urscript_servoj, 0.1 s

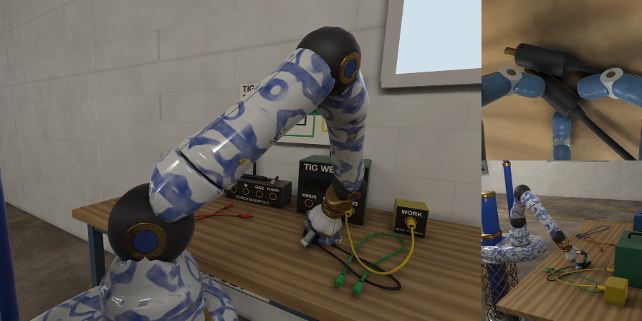R joints 58 42 29 107 31 27 81, 544 -173 870, 46 33 -83, -67 -48 -56, 33, tips 0 -25 133, 20 12 132, -21 12 133. Torso joints 517. Base. Camera -186 -229 1216, 91 38 -15, 38 -92 2
servoj([1.0058, 0.7256, 0.5147, 1.8729, 0.5339, 0.4770, 1.4187])
rq_move(196)
set_thumb([0.000, -0.025, 0.133])
set_index([0.020, 0.012, 0.132])
set_middle([-0.021, 0.012, 0.133])
set_torso([0.517])
set_base([0.000, 0.000, 0.0000])

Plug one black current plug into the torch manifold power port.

servoj([1.0144, 0.7823, 0.5345, 1.7975, 0.4524, 0.5665, 1.3954])
rq_move(195)
set_thumb([0.000, -0.025, 0.132])
set_index([0.022, 0.014, 0.133])
set_base([0.000, 0.000, -0.0001])
